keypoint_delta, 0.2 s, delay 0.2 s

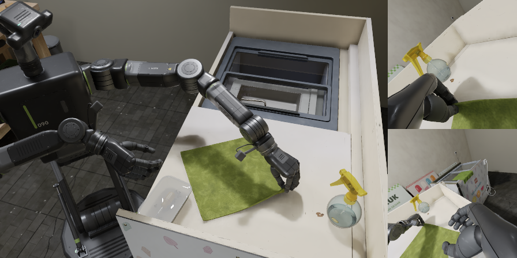R -149 685 585, 77 52 37, 42 3 -91, 33, tips 15 23 124, 21 71 125, 4 71 125, -13 71 122, -27 74 109. L 248 889 606, 18 97 -18, -70 26 66, 0, tips 12 -39 125, 17 -51 126, 4 -50 126, -13 -47 122, -28 -49 109. Camera 919, -4 70 71, 100 5 0

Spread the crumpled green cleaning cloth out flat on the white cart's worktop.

R499498501500501501500501501t500500500i500500500m500501500r500500500l499500500 L500500500t505475490i503516493m500507497l500500500
